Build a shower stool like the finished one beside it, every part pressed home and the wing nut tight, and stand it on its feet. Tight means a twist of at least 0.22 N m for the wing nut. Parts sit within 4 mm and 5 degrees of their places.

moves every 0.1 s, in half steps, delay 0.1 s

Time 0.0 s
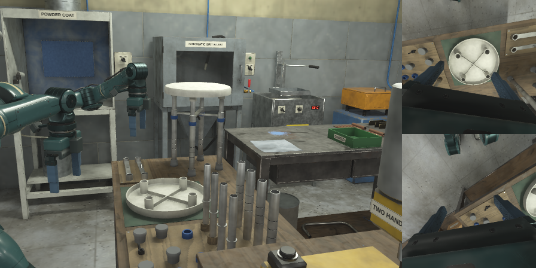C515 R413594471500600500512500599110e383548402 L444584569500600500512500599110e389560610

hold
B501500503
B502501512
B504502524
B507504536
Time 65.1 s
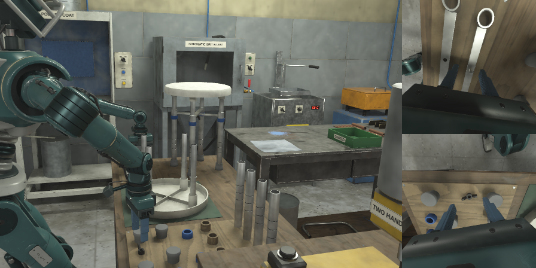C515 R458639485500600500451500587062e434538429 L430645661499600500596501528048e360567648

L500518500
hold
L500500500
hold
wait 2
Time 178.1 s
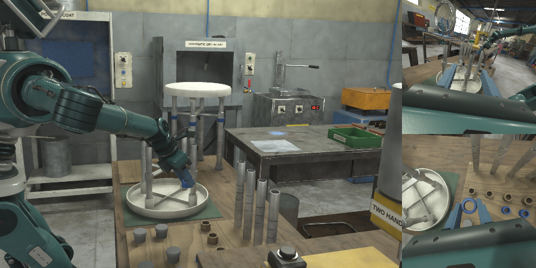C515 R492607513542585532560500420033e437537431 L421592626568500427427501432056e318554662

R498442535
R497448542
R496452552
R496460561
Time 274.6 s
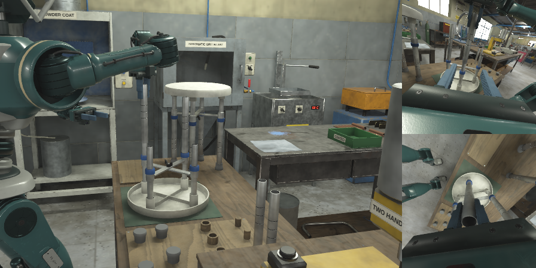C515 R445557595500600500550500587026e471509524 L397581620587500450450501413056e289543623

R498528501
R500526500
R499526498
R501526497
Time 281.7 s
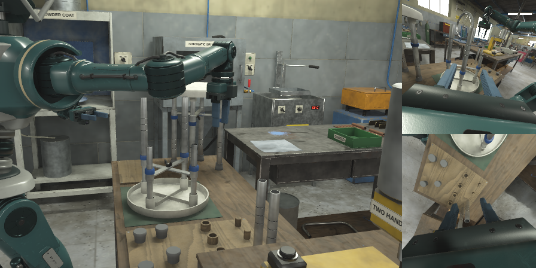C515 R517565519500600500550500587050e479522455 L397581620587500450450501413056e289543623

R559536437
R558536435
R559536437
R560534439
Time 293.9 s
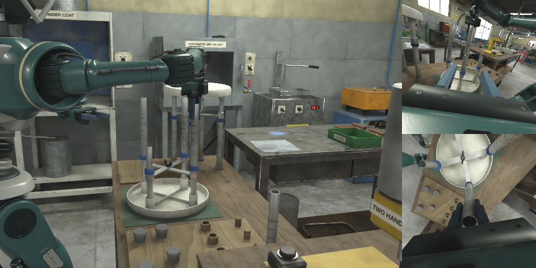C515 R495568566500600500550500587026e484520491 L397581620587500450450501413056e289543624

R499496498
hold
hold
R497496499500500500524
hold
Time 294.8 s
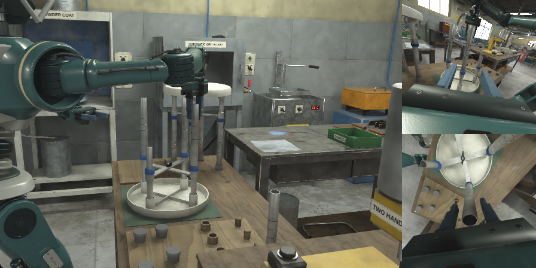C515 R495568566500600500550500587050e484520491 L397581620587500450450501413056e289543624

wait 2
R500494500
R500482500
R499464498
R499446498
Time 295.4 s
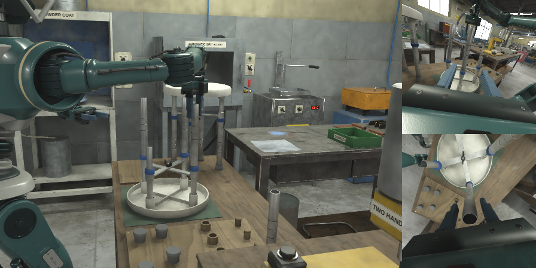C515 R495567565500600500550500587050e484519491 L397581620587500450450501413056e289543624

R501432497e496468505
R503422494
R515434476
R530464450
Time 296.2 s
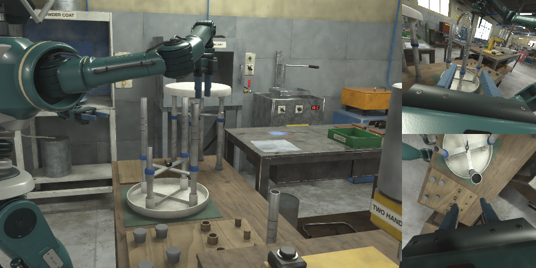C515 R503548551500600500550500587050e484514481 L397581620587500450450501413056e289543624

R549506417
R552510418
R549514417
R545518418
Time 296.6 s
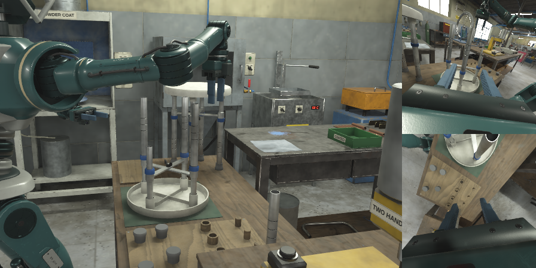C515 R514549533500600500550500587050e483517468 L397581620587500450450501413056e289543624

R543524418
R544530420
R543534423
R543538423
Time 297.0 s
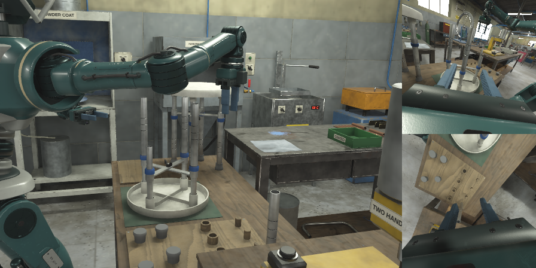C515 R523554516500600500550500587050e480520458 L397581620587500450450501413056e289543624

R541540424
R541542424
R541544424
R540548427
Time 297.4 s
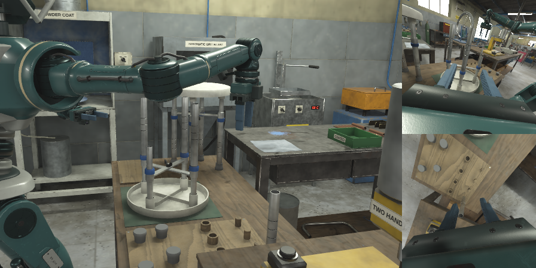C515 R532563500500600500550500587050e477523451 L397581620587500450450501413056e289543624

R541548428
R542546426
R541546428
R538550435
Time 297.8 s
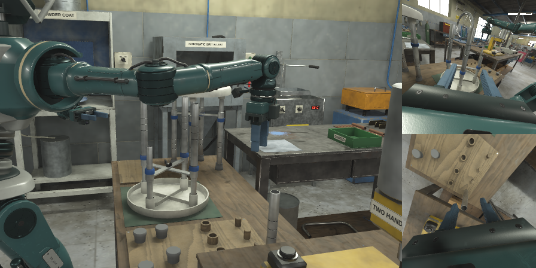C515 R543574482500600500550500587050e476526448 L397581620587500450450501413056e289543624

R532560445
R523568458e505504509
R515578472
R509586484
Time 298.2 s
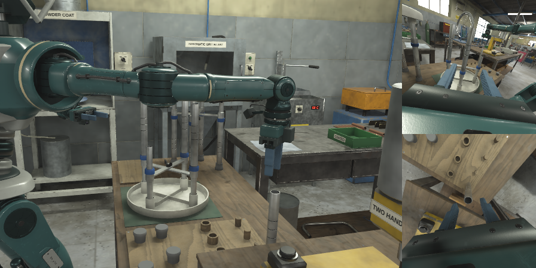C515 R548586472500600500550500587050e477527449 L397581620587500450450501413056e289543624

R504586495
R502574499
R501556502
R503542501
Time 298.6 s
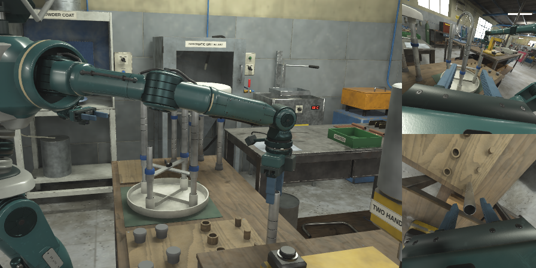C515 R550603470500600500550500587050e478530453 L397581620587500450450501413056e289543624

R503528501
R502512499
hold
hold
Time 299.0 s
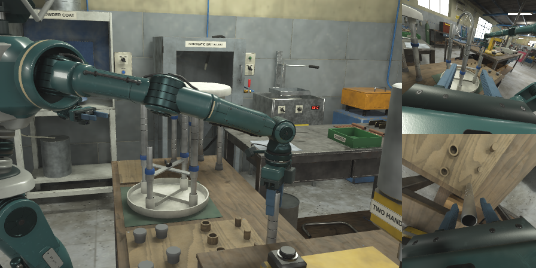C515 R550610470500600500550500587050e479533456 L397581620587500450450501413056e289543624

R500500500
R500500500500500500460
R498500501500500500460
R498500501500500500460
R500500500500500500462
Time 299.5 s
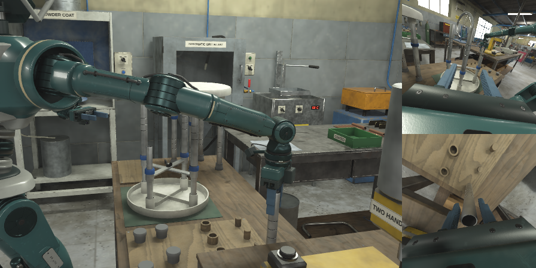C515 R550610470500600500550500587038e479533455 L397581620587500450450501413056e289543624

hold
hold
hold
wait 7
R500486500
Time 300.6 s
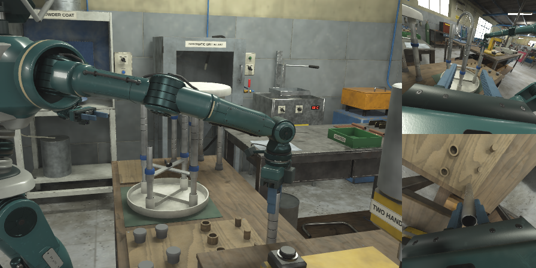C515 R550610470500600500550500587026e479533456 L397581620587500450450501413056e289543624

R500470500
R500450500
R500436500
R501422502
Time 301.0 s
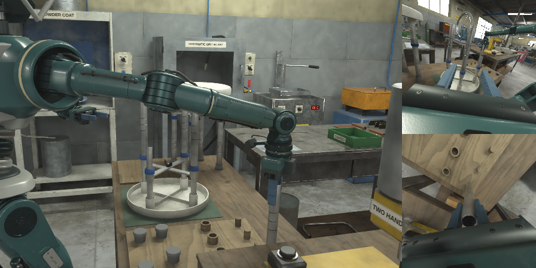C515 R550602470500600500550500587026e478531453 L397581620587500450450501413056e289543624

R501410502
R501404502
R500404500
R499402498
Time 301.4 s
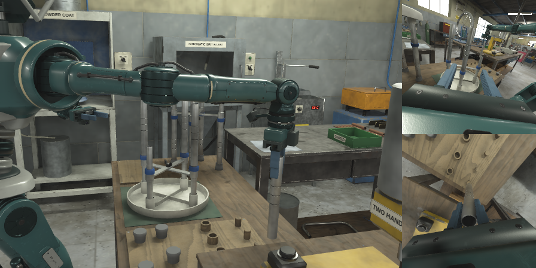C515 R550583470500600500550500587026e477527450 L397581620587500450450501413056e289543624

R497404499
R495412503
R492420506
R487426514
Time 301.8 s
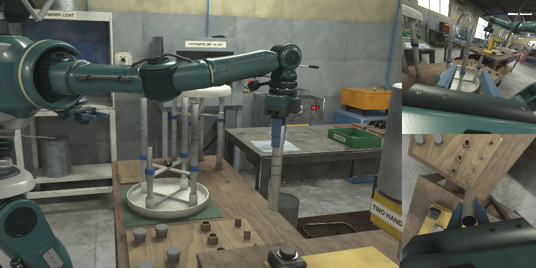C515 R549563470500600500550500587026e478523451 L397581620587500450450501413056e289543624

R480434522
R472442528
R463450533
R457462539
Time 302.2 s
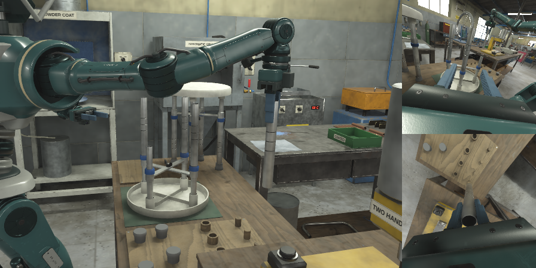C515 R544549475501600500550500587026e478521452 L397581620587500450450501413056e289543624

R450472547
R445478554e491494482 Le500502500
R440484557
R433492561e491494482 Le501500502
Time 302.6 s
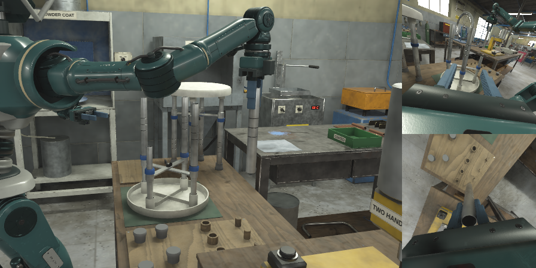C515 R531542487501600500550500587026e476520447 L397581620587500450450501413056e289543623

R429500563
R428500565
R429502567
R430502569
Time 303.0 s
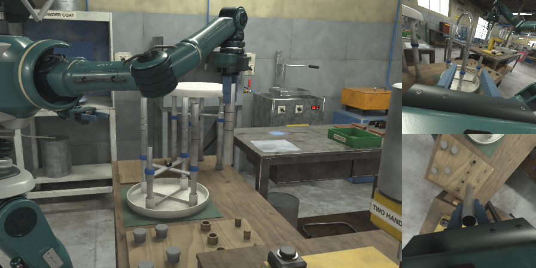C515 R518542498501600500550500587026e475520446 L397581620587500450450501413056e289543624

R430504569
R427504568
R425502567e508480519
R426498566
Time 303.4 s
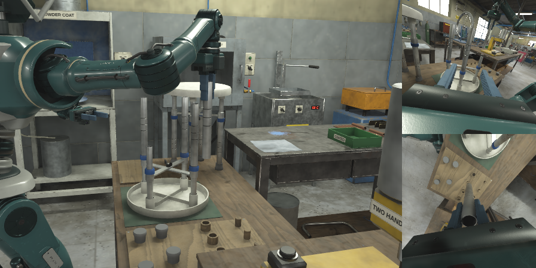C515 R503543512501600500550500587026e476519448 L397581620587500450450501413056e289543624

R428496565
R428500565
R429500567
R429500567e512468548
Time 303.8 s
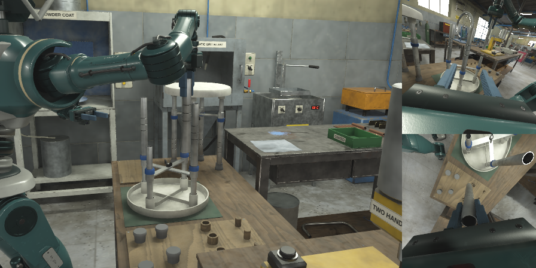C515 R487543526501600500550500587026e478514454 L397581620587500450450501413056e289542624

R429500567
R428502565
R427504563
R429502563e502466564
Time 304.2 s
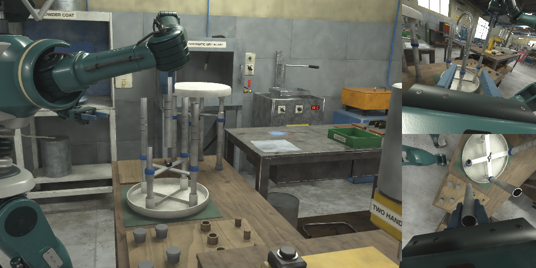C515 R472543540501600500550500587026e481507466 L397581620587500450450501413056e289542624

R432500563
R440502557
R452508546
R472516528
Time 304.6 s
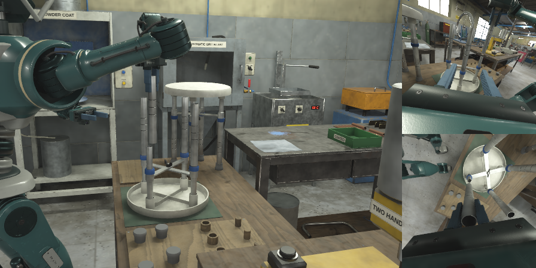C515 R458544552501600500550500587026e481501480 L397581620587500450450501413056e289543624

R488518511
R498514501
R500504500
hold
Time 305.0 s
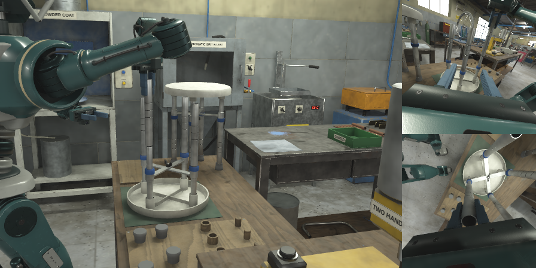C515 R455547555500600500550500587026e481501484 L397581620587500450450501413056e289543624

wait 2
R502500499
R504500500
R504502498
R502504499
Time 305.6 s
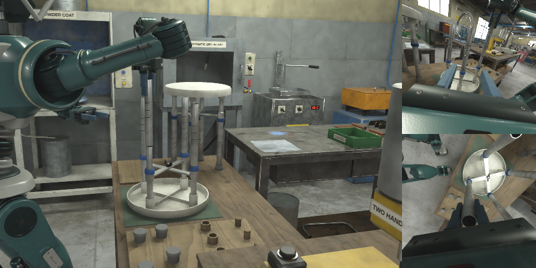C515 R455547555500600500550500587026e481501484 L397581620587500450450501413056e289543624

R500506500
R500506500
R499508498
R499508498
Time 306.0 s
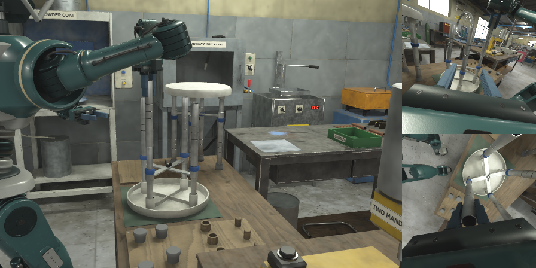C515 R456548555500600500550500587026e481502484 L397581620587500450450501413056e289543624

R500506500
R500506500
R500506500
R500506500
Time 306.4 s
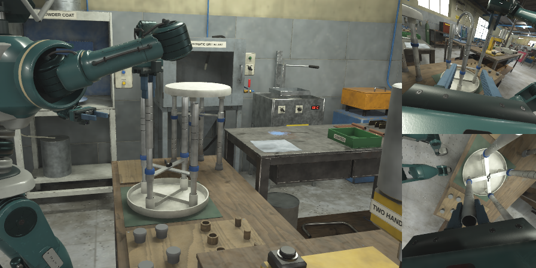C515 R456550555500600500550500587026e481502484 L397581620587500450450501413056e289543624

R500504500
hold
hold
hold
R500506500
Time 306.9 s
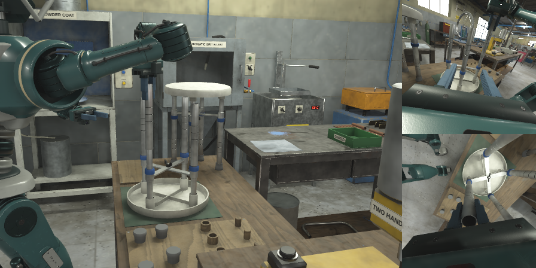C515 R456551555500600500550500587026e481503484 L397581620587500450450501413056e289543624

R502510499e500498500
R502514499
R500514500
R498520501
